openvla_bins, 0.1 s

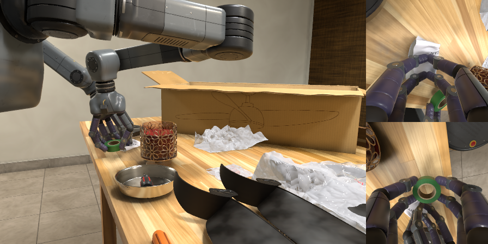R -230 72 998, 6 95 31, -99 10 -11, 35, tips 23 -27 176, 22 27 175, -22 31 175, -22 -32 175. L -217 75 1105, 48 88 -2, 75 -42 -51, 0, tips 22 7 177, 22 -6 177, -22 -6 177, -22 6 177. Camera 296, 0 -98 -18

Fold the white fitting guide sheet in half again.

123 130 126 133 142 131 33 128 128 128 128 128 128 128 128 128 128 128 128 128 128 128 128 128 128 0 128 128 128 128 128 128 128 128 128 128 128 128
